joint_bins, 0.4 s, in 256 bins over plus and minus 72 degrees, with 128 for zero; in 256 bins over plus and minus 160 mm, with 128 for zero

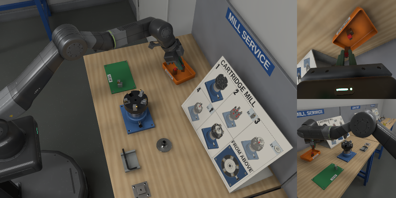R joints -14 68 27 -17 65 -128, 881 76 90, 40 -17 -90, 55 83 9, 12. Torso joints 424. Camera 462 -712 1025, 19 56 -80, 95 -32 0

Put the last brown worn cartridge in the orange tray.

128 129 126 129 128 125 0 128
